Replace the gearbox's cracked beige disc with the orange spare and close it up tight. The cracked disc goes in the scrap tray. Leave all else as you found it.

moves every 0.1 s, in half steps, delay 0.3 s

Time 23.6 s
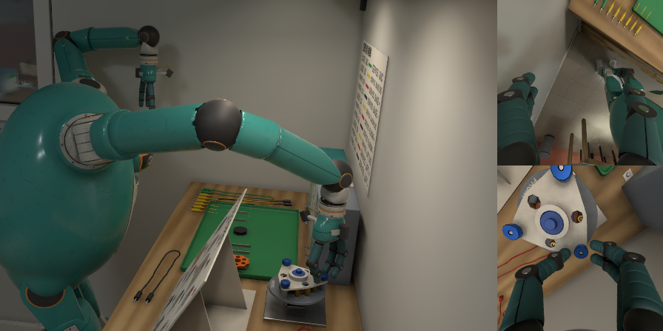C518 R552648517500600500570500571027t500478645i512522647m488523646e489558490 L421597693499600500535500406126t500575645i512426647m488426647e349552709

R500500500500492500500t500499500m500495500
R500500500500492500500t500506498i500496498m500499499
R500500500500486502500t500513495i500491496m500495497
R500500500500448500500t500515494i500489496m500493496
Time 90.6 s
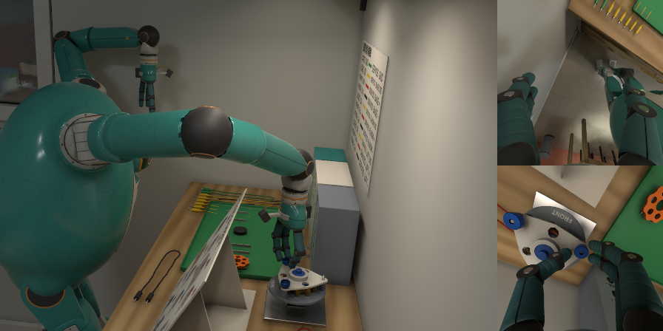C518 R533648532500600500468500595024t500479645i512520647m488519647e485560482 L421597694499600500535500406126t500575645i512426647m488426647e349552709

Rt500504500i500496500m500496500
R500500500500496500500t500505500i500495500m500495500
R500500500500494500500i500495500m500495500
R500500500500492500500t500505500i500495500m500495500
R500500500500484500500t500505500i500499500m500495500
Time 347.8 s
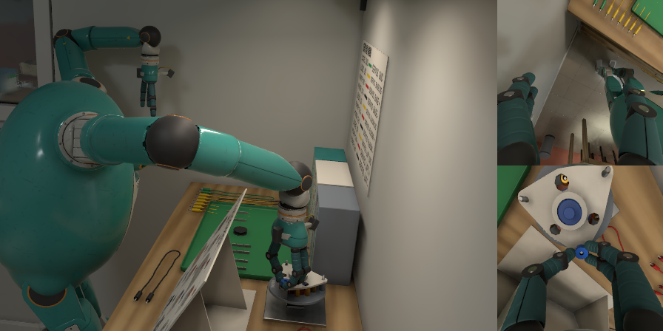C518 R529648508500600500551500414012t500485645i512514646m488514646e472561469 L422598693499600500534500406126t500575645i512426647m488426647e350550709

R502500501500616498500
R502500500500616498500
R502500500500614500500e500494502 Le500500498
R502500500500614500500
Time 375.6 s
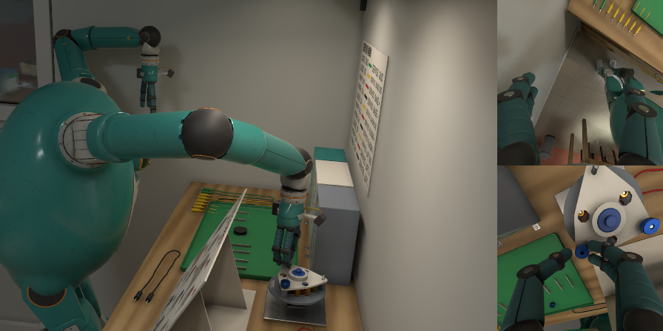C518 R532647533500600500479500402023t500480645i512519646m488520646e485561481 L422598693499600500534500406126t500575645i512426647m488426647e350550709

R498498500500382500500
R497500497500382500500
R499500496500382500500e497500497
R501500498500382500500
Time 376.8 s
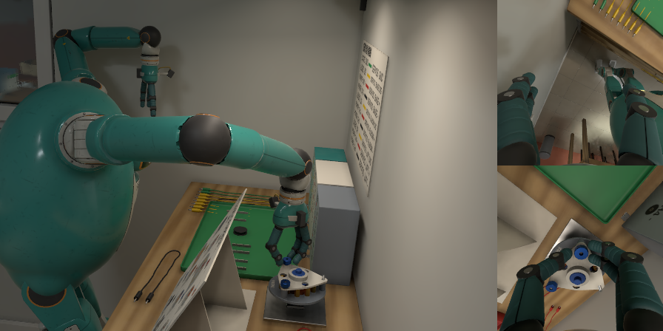C518 R532648532501600500581499559023t500480645i512520646m488520646e484563480 L422598693499600500534500406126t500575645i512426647m488426647e350550709

R500500500500504500500t500504500i500493500m500492500
R500500500500506500500i500491500m500491500
R500500500500508500500i500496500m500496500
R500500500500516500500t500504500i500501500m500501500
R498500500500552500500t500502499i500498499m500498499
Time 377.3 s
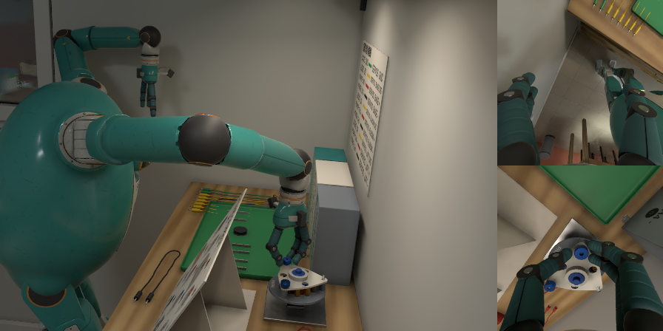C518 R532648532501600500582499557019t500481645i512517646m488517646e484563480 L422598693499600500534500406126t500575645i512426647m488426647e350550709

R499500502500594500500t500506498i500494498m500494498
R500500502500614500500t500508497i500491497m500490497e501492504
R500500502500616500500t500508497
R499500502500616500500
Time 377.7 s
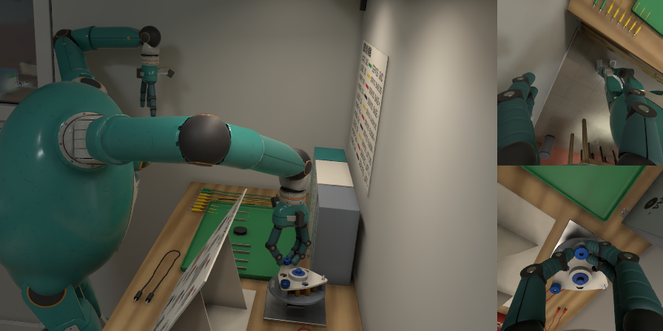C518 R532648532501600500595499531015t500484645i512515646m488516647e484563480 L422598693499600500534500406126t500575645i512426647m488426647e350550709

R499500502502616500500t500509497i500493498m500491497
R499500502502618500500
R500500502500618500500e501492504
R500500502500616500500
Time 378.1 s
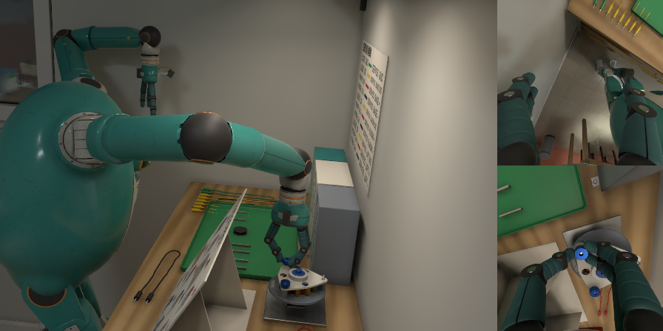C518 R532648533500600500585499447012t500485645i512513646m488514646e484562481 L422598693499600500534500406126t500575645i512426647m488426647e350550709

R500500502500618500500
R500500502502618500500
R500500502502616500500e501490506
R502500501500616500500
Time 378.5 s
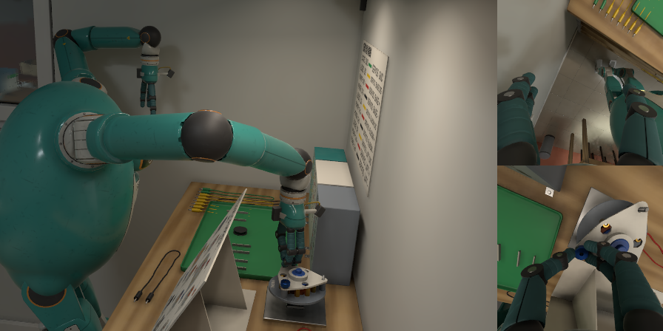C518 R532648533500600500513500401012t500485645i512514646m488514647e485562482 L422598693499600500534500406126t500575645i512426647m488426647e350550709

R502500501500618500500
R500500502502618500500
R502500501502618500500
R502500501500616500500e501494504
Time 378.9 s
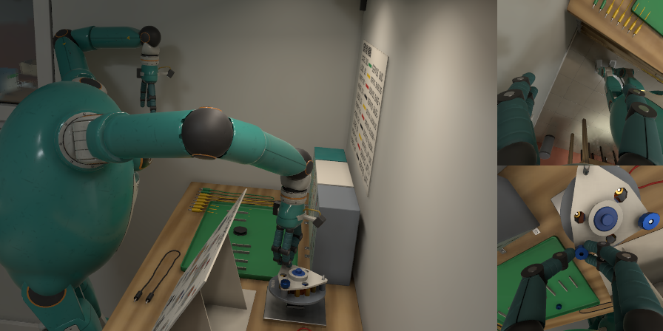C518 R533648533500600499432500427012t500485645i512514646m488514647e485560482 L422598693499600500534500406126t500575645i512426647m488426647e350550709

R500500500500616500500
R500500500502618500500
R500500500502618500500e501494504
R500500500500616500500
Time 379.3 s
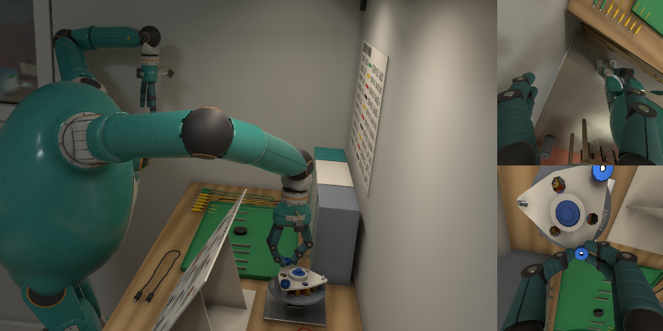C518 R533648532500600500400500505012t500485645i512514646m488514646e485560483 L422597693499600500534500406126t500575645i512426647m488426647e350550709

R500500500500608500500
R502500500500570500500
hold
R502500501
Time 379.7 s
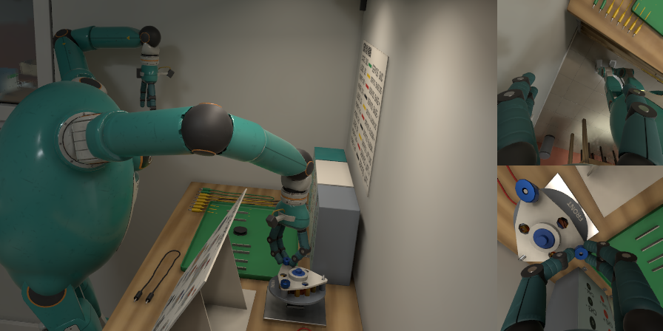C518 R532648532500600500440500580012t500484645i512513646m488514646e485559483 L422598693499600500534500406126t500575645i512426647m488426647e350550709

hold
Rt500507497i500495498m500494498
R502500501500496498500t500502499i500498499m500498499
R502500501500486498500t500499500i500501500m500501500
R502500501500446500500t500498500i500502500m500502500
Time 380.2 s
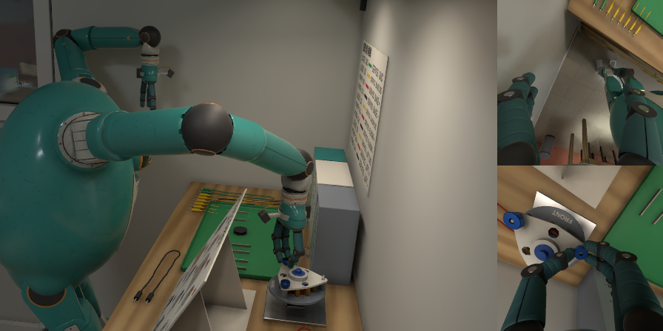C518 R532648532500600500458500591012t500484645i512513646m488514646e485559483 L422598693499600500534500406126t500575645i512426647m488426647e350550709

R502500501500404500500t500497500i500503500m500504500e503500503
R502500501500386500500t500497500i500504500m500504500
R500500502500382500500
R500500502500382500500t500499500m500502500
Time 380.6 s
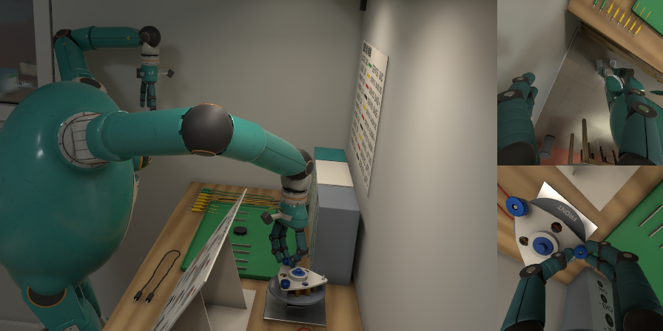C518 R533648532500600500426500568017t500482645i512516647m488515646e485559483 L422598693499600500534500406126t500575645i512426647m488426647e350550709

R500500502498382500500i500501500m500502500e502504501
R499500502498382500500i500501500
R499500502500382500500
R498500500500384500500t500499500e500502498
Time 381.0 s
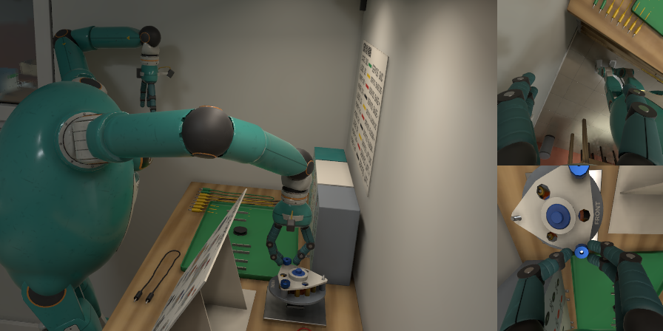C518 R533648533500600500401500486022t500480645i512519647m488519647e485560483 L422597693499600500534500406126t500575645i512426647m488426647e350550709

R498500500500382500500
R496500501500382500500
R498500499500382500500
R498500499500382500500e498498499
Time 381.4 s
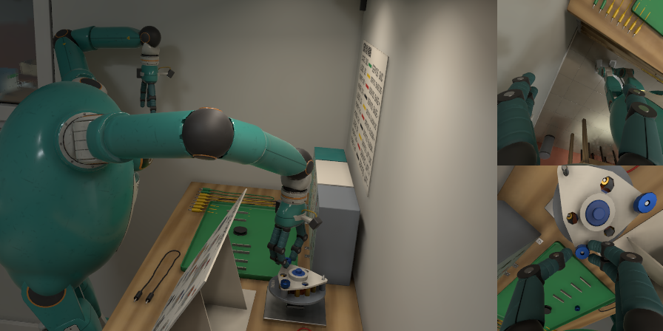C518 R532648533500600500448500415023t500479645i512519647m488520647e485561482 L422598693499600500534500406126t500575645i512426647m488426647e350550709

R498500499500382500500
R498498500500382500500
R498502499498382500500
R500500498498382500500
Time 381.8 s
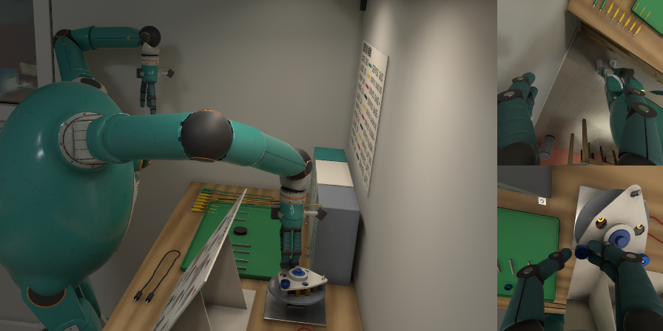C518 R532647533501600500534500406024t500479645i512519647m488520647e484561481 L422597693500600500534500406126t500575645i512426647m488426647e350550709

R499500496500382500500e500500500
R499500496500384500500
R500500498500384500500
R501500498500382500500
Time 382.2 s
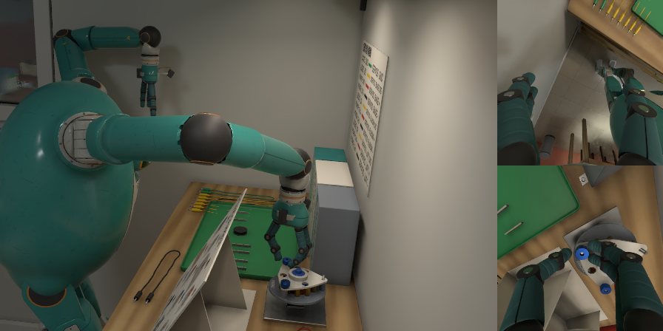C518 R532648533500600500594500467024t500479645i512519647m488520647e484562481 L422598693499600500534500406126t500575645i512426647m488426647e350550709

R501500498500390500500
R502500500498432500500e500496502
R500502500498474500500
hold
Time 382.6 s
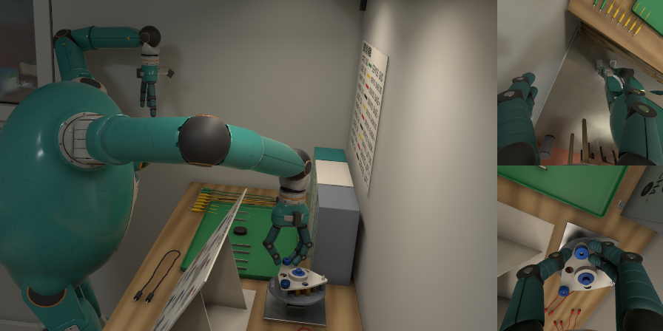C518 R532648532501600500587499549024t500479645i512519647m488520647e484564480 L422598693499600500534500406126t500575645i512426647m488426647e350550709

hold
hold
R500498500500504500500t500504500i500496500m500496500
R500498500500508500500t500505500i500495500m500495500
R500500500500508500500i500495500
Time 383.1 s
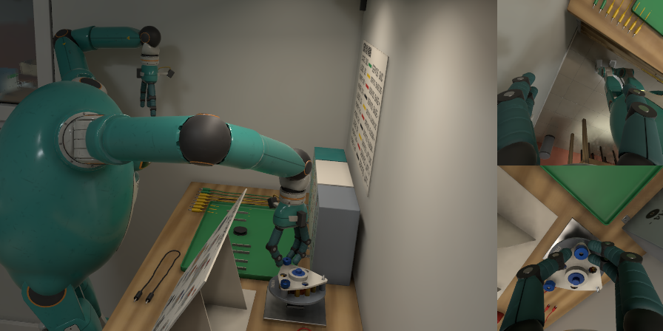C518 R532648532500600500581500559024t500479645i512519647m488520647e484563480 L422598693499600500534500406126t500575645i512426647m488426647e350550709

R500500500500516500500t500505500i500495500m500495500
R498500500500554500500t500501500i500497500m500499500
R498502500502594500500t500504499i500497499m500497499
R499502502502612500500t500508496i500494497m500494497
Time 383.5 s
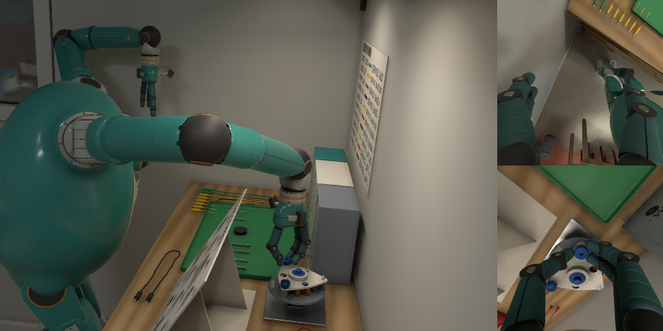C518 R532648532500600500584500554016t500483645i512516647m488516647e484563480 L422598693499600500534500406126t500575645i512426647m488426647e350550709

R500500502500616500500t500510495i500493496m500491496e501492504
R500500502500616500500t500509496i500493497
R500498502500618500500t500509496i500492497m500491497
R500498502500618500500t500509497
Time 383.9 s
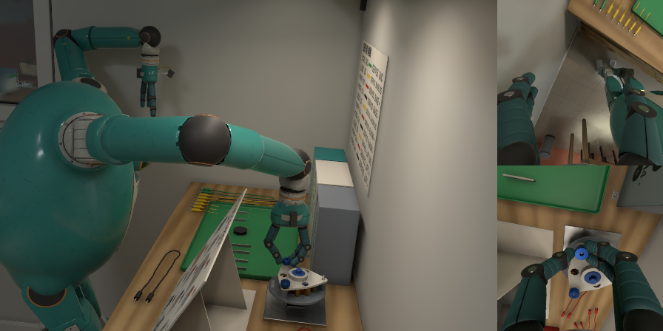C518 R532648533500600500599500488012t500485645i512514646m488515646e484563481 L422598693499600500534500406126t500575645i512426647m488426647e350550709

R500498502502618500500e501492504
R500498502502618500500
R500498502500616500500
R500498502500616500500
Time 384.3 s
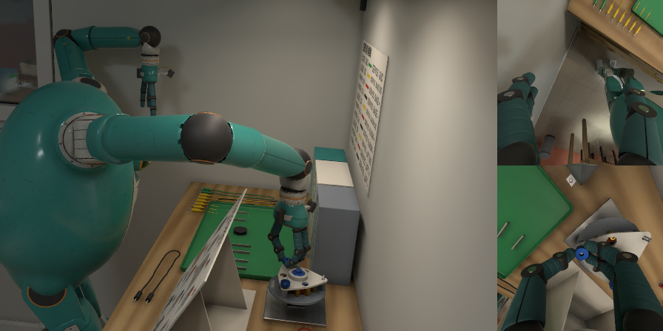C518 R532648533500600500554500416012t500485645i512514646m488515646e485562481 L422598693499600500534500406126t500575645i512426647m488426647e350550709

R500498502500618500500e501494504
R500498502500618500500
R500498502500616500500
R500500500502616500500e500496502
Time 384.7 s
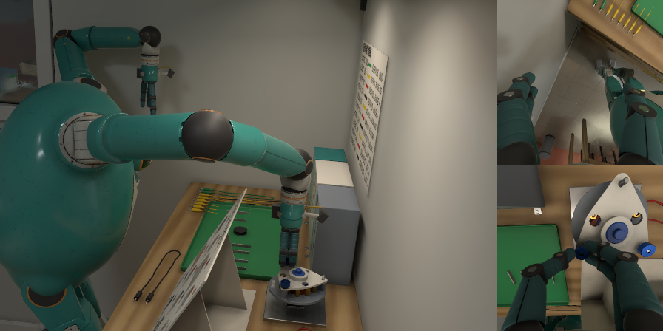C518 R532648533500600500470500405012t500485645i512514646m488514646e485561482 L422597693499600500534500406126t500575645i512426647m488426647e350550709

R500500500502618500500
R500498502500616500500
R500498500500616500500e501494504
R500498500500618500500
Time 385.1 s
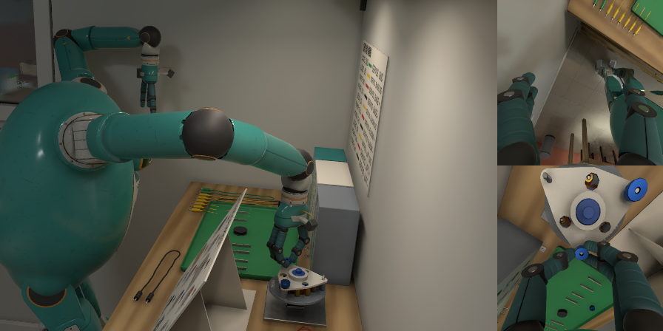C518 R533648533500600500407500463012t500485645i512514646m488514646e485560482 L422598693499600500534500406126t500575645i512426647m488426647e350550709

R500498500500618500500
R500500500500616500500e501494504
R500498500500608498500
R500498502500568498500
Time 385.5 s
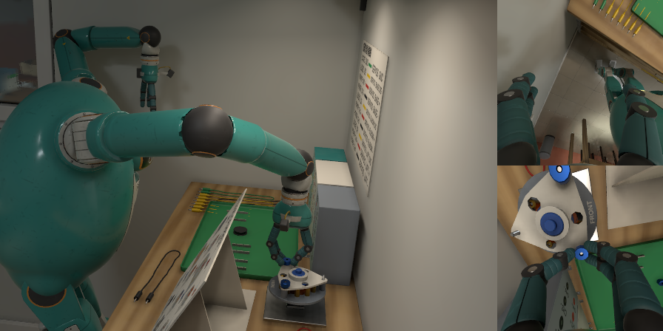C518 R533648532500600500412500548012t500485645i512513646m488514646e485559483 L422597693499600500534500406126t500575645i512426647m488426647e350550709

R500498502502524500500
hold
R502498501500500500500
hold
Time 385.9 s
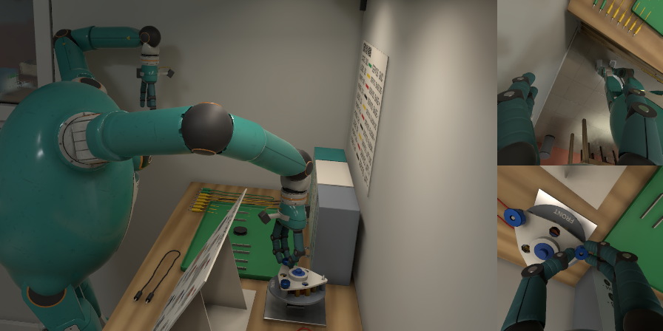C518 R532648532500600500457501590012t500485645i512513646m488514646e485558483 L422598693499600500534500406126t500575645i512426647m488426647e350550709

hold
hold
R500498502500496500500t500508497i500495499m500494498
R502498501500484500500t500503499i500498499m500498499
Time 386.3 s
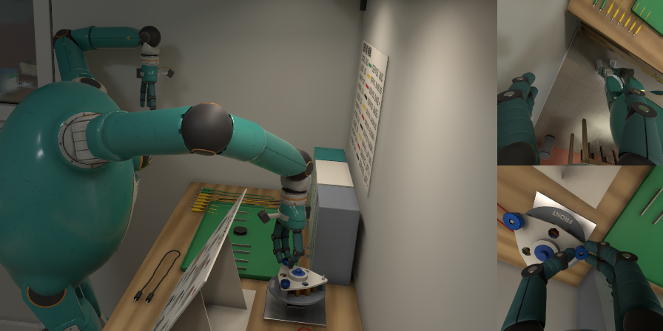C518 R532648532500600500458500591012t500485645i512513646m488514646e485558483 L422598693499600500534500406126t500575645i512426647m488426647e350550709

R502500501500444500500t500499500i500501500m500501500
R503500503500404500500t500498500i500502500m500502500e500500500
R503500503500386500500t500497500i500503500m500504500
R501500504500382500500t500497500i500503500m500504500
R500500502500382500500i500502499
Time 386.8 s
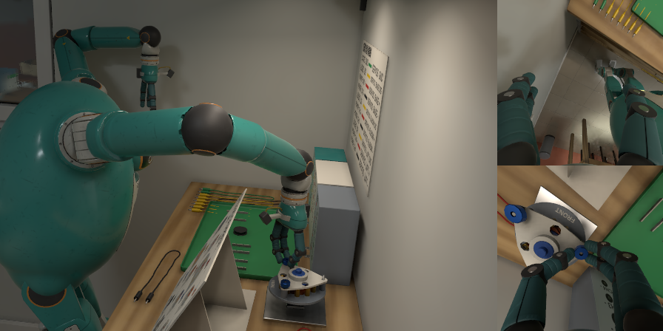C518 R532648532500600500434500575014t500483645i512515646m488515646e485559483 L422598693499600500534500406126t500575645i512426647m488426647e350550709

R500500500500382500500i500501499e500502498
R498500500498384500500
R497500503500382500500
R499500502500382500500i500501501m500501500
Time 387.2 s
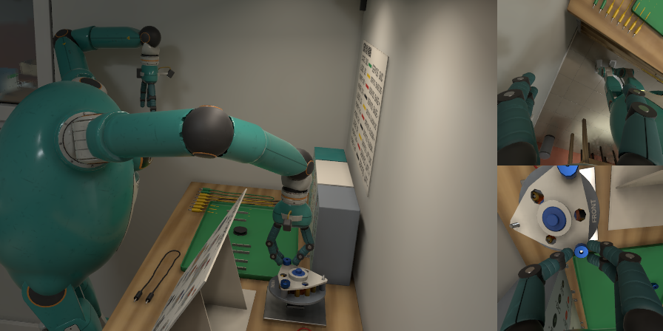C518 R533648533500600500400500497021t500480646i512519646m488518646e485560483 L422598693499600500534500406126t500575645i512426647m488426647e350550709

R498500500500382500500e497500497
R498500500500382500500
R498500500500382500500t500499500
R498502499500382500500
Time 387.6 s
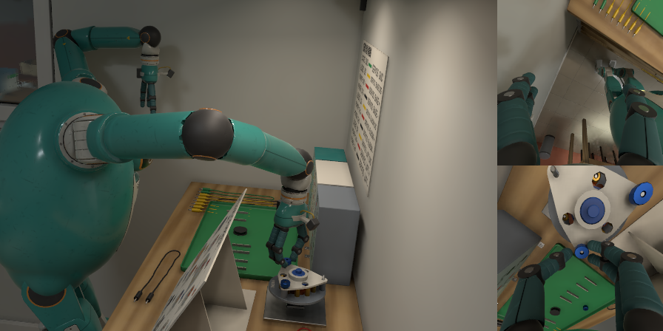C518 R532648533500600500439500421022t500480646i512519646m488519646e485561482 L422598693499600500534500406126t500575645i512426647m488426647e350550709

R498498499500382500500e497498497
R497500497500384500500
R498500499500382500500
R500500498500382500500
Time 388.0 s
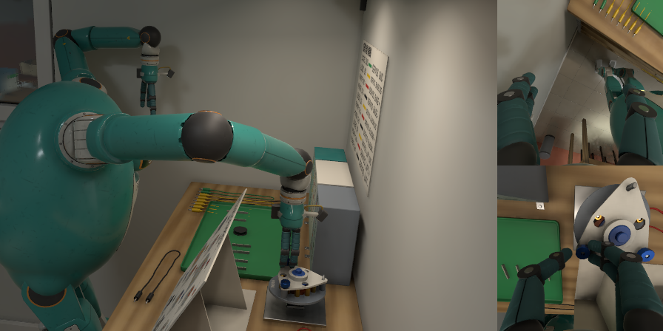C518 R532648533500600500523500403023t500479646i512520647m488520646e485562481 L422598693499600500534500406126t500575645i512426647m488426647e350550709

R500500498500382500500e498498499
R500500498500382500500
R500498498500382500500
R499502496498382500500
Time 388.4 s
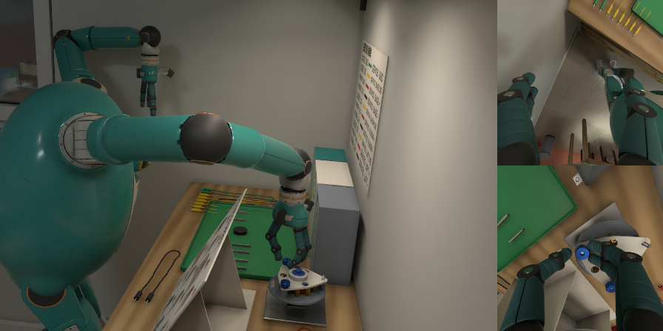C518 R531648533500600500590500456023t500479646i512520647m488520646e484562481 L422598693499600500534500406126t500575645i512426647m488426647e350550709

R501500498500390500500
R502500500500430500500
hold
hold
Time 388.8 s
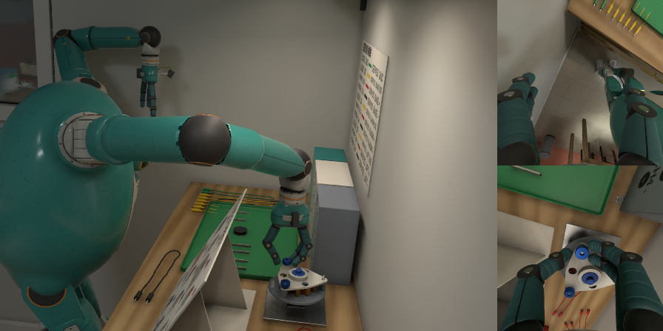C518 R531648532500600500591500541023t500479646i512520647m488520646e484564480 L422598693499600500534500406126t500575645i512426647m488426647e350550709

hold
R500500500500504500500t500505500i500495500m500496500
R500500500500506500500
R500500500500508500500t500505500i500495500m500496500
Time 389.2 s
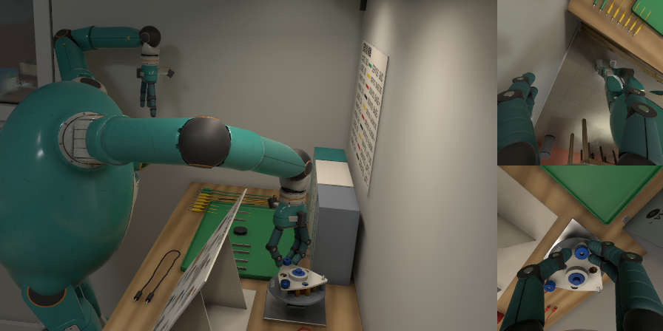C518 R532648532500600500581500559023t500479646i512520647m488520646e484564480 L422598693499600500534500406126t500575645i512426647m488426647e350550709

R500500500500516500500t500505500i500494500m500495500e501492504
R498500500500554500500t500501500i500499500m500495500
R499500502500594500500t500503499i500497499m500499500
R498500500500612500500t500507497i500495497m500497498
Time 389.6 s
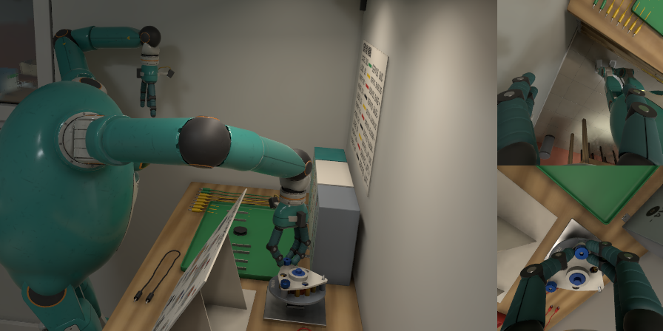C518 R532648532500600500584500554016t500483646i512516647m488516647e484563480 L422598693499600500534500406126t500575645i512426647m488426647e350550709

R498500500500616500500t500511496i500492497m500493497
R499500502500618500500t500511496i500492497m500491497e501492504
R500500502500618500500t500510496i500491497m500491497
R500500502500616500500
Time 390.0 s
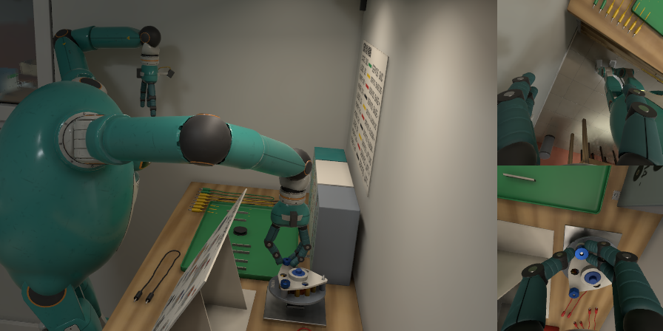C518 R531648533500600500599500488013t500485645i512515647m488516647e484563480 L422598693499600500534500406126t500575645i512426647m488426647e350550709

R500500502500618500500
R500500500500618498500e498492500
R500500500500616498500
R500500500500616500500
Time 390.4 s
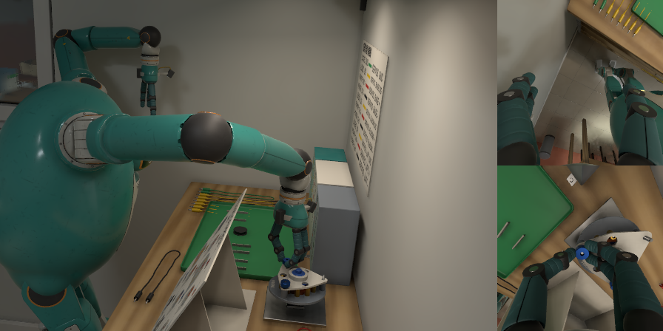C518 R532648533500600500554500416012t500486645i512514647m488515647e485562481 L422598693499600500534500406126t500575645i512426647m488426647e350550709

R500500500502618500500e501494504
R500500500502618500500
R500498500500618500500
R500500500500618500500
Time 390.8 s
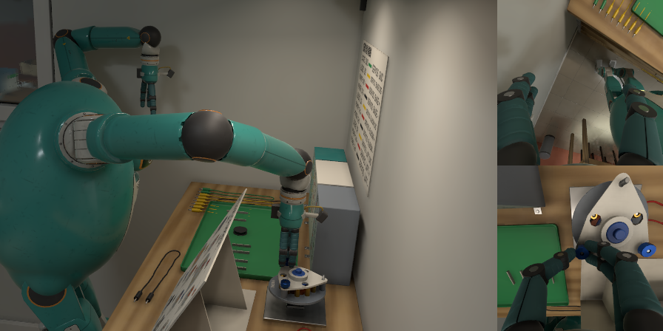C518 R532648533500600500470500405012t500486645i512514647m488515646e485561482 L422598693499600500534500406126t500575645i512426647m488426647e350550709

R500500500500616500500e501492504
R500498500502616500500
R500498500502618500500
R498500500502618500500
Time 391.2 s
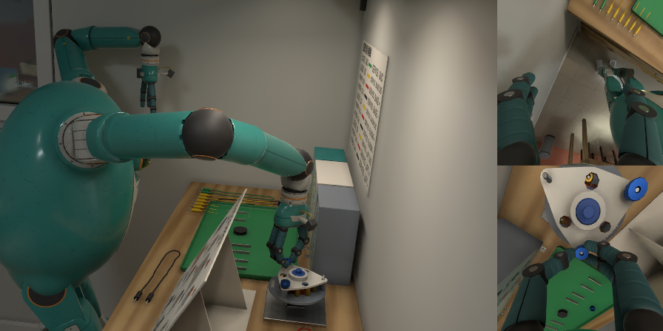C518 R533648533500600500407500463012t500485645i512514646m488514646e485560482 L422598693499600500534500406126t500575645i512426647m488426647e350550709

R498500500500618500500e501494504
R498498500500616500500
R498498500500608500500
R500500500502568500500
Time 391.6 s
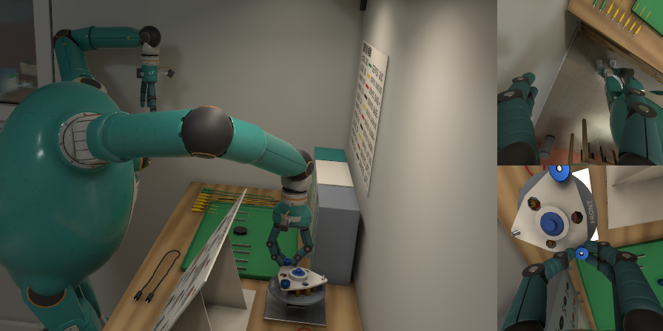C518 R533648532500600500412500548012t500485645i512513646m488514646e485559483 L422597693499600500534500406126t500575645i512426647m488426647e350550709

R500500500502524500500
R500498502500504500500t500509496i500494498m500494497
Rt500508497i500495498m500495498
hold
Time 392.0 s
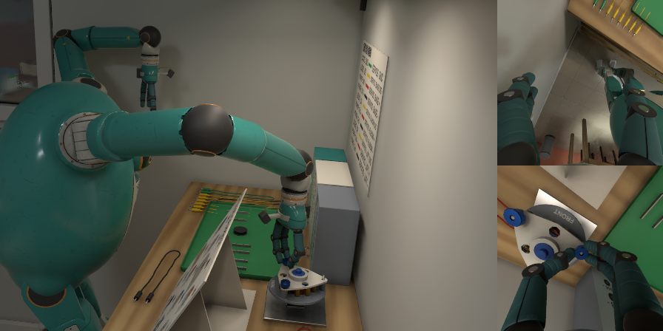C518 R532648532500600500457500590012t500485645i512513646m488514646e484559482 L422598693499600500534500406126t500575645i512426647m488426647e350550709

Rt500506498i500496499m500496499
R500500500500496500500t500502499i500499499m500499499
R500500502500486500500t500499500i500501500m500501500e501494504
R500500502500446500500t500498500i500502500m500502500
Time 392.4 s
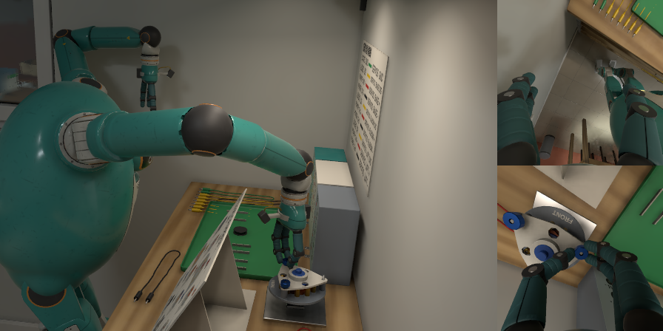C518 R532648532500600500457500590012t500485646i512514646m488514646e485559483 L422598693499600500534500406126t500575645i512426647m488426647e350550709

R500498502500406500500t500497500i500503500m500503500
R500500502500386500500t500497500i500504500m500504500
R502500501500382500500e502504501
R500502502500384500500t500498500i500503500
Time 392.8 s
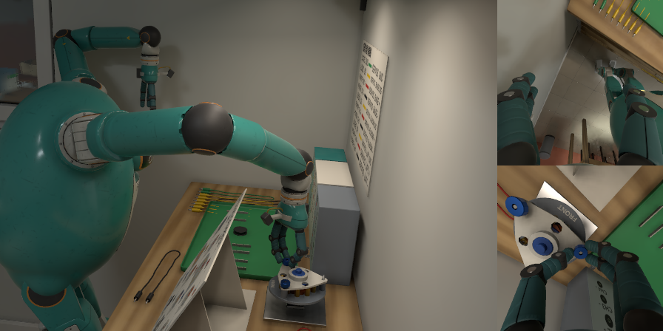C518 R532648532500600500426500568017t500482646i512516647m488516646e485559483 L422598693499600500534500406126t500575645i512426647m488426647e350550709

R500500502500382500500
R498500500498382500500
R498500500500382500500e500500500
R499500502500382500500
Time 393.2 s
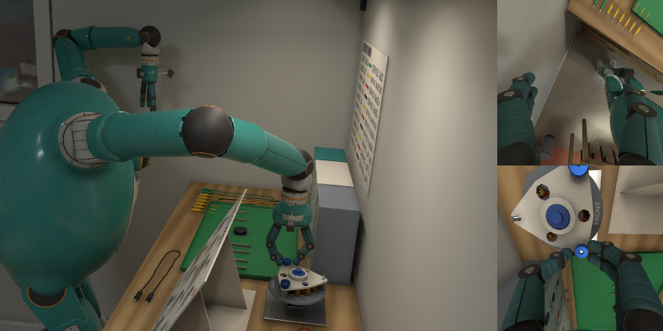C518 R533648533500600500401500486023t500479646i512519647m488519646e485560482 L422598693499600500534500406126t500575645i512426647m488426647e350550709

R499500502500382500500
R496500501500384500500
R498500499500384500500e497500497
R498500499500382500500
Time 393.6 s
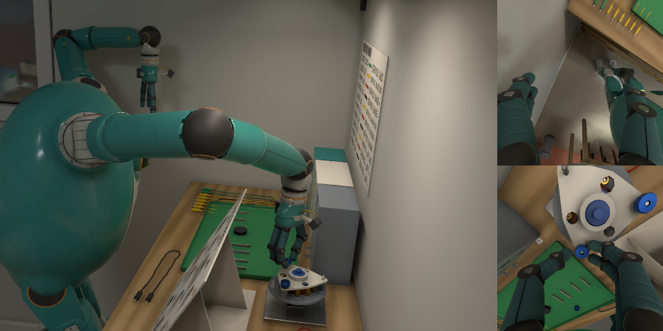C518 R532648533500600500449500414023t500479646i512520647m488519646e485561482 L422598693499600500534500406126t500575645i512426647m488426647e350550709

R498500500500382500500m500501501
R498500499500382500500
R498500499500382500500m500501500e497500497
R500500498500382500500
